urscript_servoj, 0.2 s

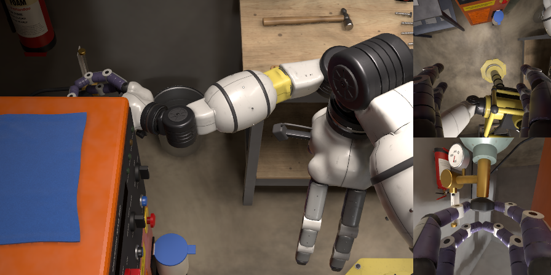R joints 99 -13 -101 37 -156 56 172, 1177 86 1019, 98 -12 -16, 11 99 -7, 57, tips 29 -41 235, 29 41 234, -29 11 226, -29 -11 226. L joints -6 147 48 87 -29 111 -40, 450 352 1315, 0 0 -100, 18 -98 0, 202, tips 29 117 235, 29 -117 234, -29 -117 234, -29 117 234. Torso joints 403. Camera 471 890 2169, 22 -55 -80, -93 -37 0
servoj([1.7285, -0.2257, -1.7656, 0.6485, -2.7197, 0.9833, 3.0041]) # right
rq_move(183) # right
set_thumb([0.029, -0.041, 0.235]) # right
set_index([0.029, 0.041, 0.234]) # right
set_middle([-0.029, 0.011, 0.226]) # right
set_ring([-0.029, -0.011, 0.226]) # right
servoj([-0.1023, 2.5607, 0.8387, 1.5263, -0.5140, 1.9331, -0.7006]) # left
rq_move(0) # left
set_thumb([0.029, 0.117, 0.235]) # left
set_index([0.029, -0.117, 0.234]) # left
set_middle([-0.029, -0.117, 0.234]) # left
set_ring([-0.029, 0.117, 0.234]) # left
set_torso([0.403])

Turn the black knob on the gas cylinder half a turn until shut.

servoj([1.7327, -0.2019, -1.7596, 0.6846, -2.7150, 0.9733, 3.0033]) # right
rq_move(202) # right
set_thumb([0.029, -0.034, 0.233]) # right
set_index([0.029, 0.031, 0.232]) # right
set_middle([-0.029, 0.009, 0.225]) # right
set_ring([-0.029, -0.009, 0.225]) # right
